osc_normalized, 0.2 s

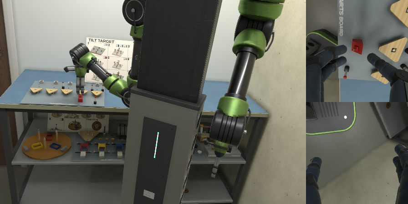R 128 -220 758, 21 0 -98, 98 0 21, 126, tips 0 -75 146, 12 74 147, -12 74 147. L 159 564 926, 0 0 -100, 86 51 0, 36, tips 0 27 145, 12 -26 147, -12 -26 147. Base. Camera -948 -214 1509, 86 28 -42, 36 -93 12

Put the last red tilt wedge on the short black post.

[0.000, 0.000, 0.000, 0.000, 0.000, 0.000, -1.00, 0.000, 0.000, 0.000, 0.000, 0.000, 0.000, 0.000, 0.000, 0.000, -0.008, 0.003, -0.128, 0.000, 0.000, 0.000, 0.43, 0.000, 0.000, 0.000, 0.000, 0.000, 0.000, 0.000, 0.000, 0.000, 0.000, 0.000, 0.000]
